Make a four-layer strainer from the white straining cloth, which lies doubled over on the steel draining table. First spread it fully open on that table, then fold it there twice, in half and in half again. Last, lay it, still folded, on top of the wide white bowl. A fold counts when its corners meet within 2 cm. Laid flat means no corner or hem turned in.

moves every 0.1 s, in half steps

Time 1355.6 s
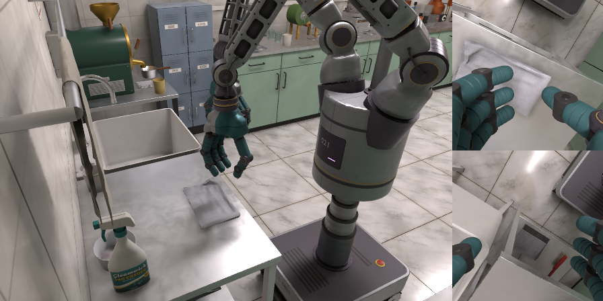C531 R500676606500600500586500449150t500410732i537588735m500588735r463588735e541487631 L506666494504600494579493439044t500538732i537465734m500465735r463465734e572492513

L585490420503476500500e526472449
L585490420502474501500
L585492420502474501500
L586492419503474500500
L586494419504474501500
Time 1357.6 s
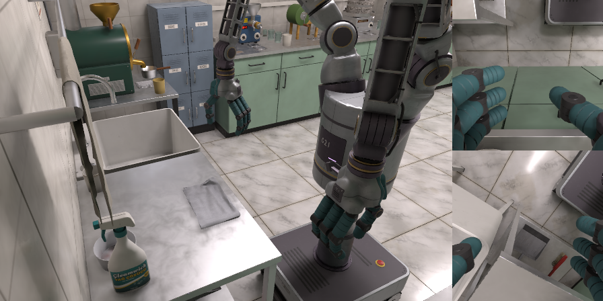C531 R500676606500600500586500449150t500410732i537588735m500588735r463588735e541488631 L586672416499600501591500542069t500550732i537452735m500452735r463452734e607481452

hold
L499496504
hold
hold
L502498501
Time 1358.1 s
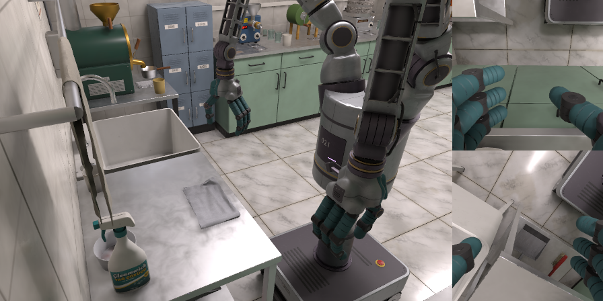C531 R500676606500600500586500449150t500410732i537588735m500588735r463588735e541487631 L586672417500600500590500543069t500550732i537452735m500452735r463452734e606481453

L500500503
hold
hold
hold
R494496455500508500500
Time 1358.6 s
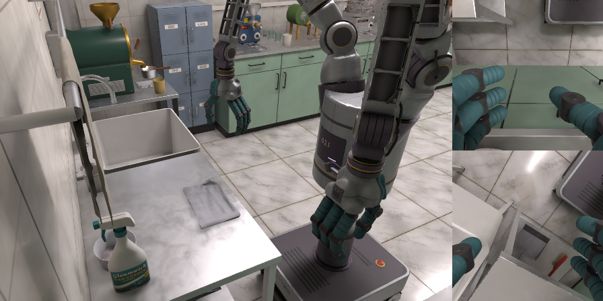C531 R500676606500600500586500449150t500410732i537588735m500588735r463588735e541487631 L586672417500600500591500542069t500550732i537452735m500452735r463452734e605481453

R485496410500514500500
R479496387501518498500
R481496388503518500500
R482496392500518500500
R485496395499516502500
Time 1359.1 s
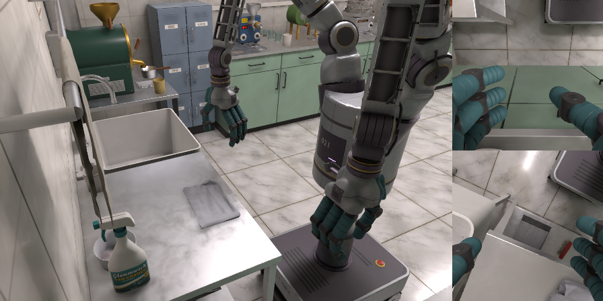C531 R495676580501600501576500435150t500410732i537588735m500588735r463588735e533490615 L586672417500600500591500542069t500550732i537452735m500452735r463452734e605481453

R486496398499516502500
R488496397499518502500 L502496501
R490498399499518502500
R490498399499518502500
R489496400499518502500e488516426
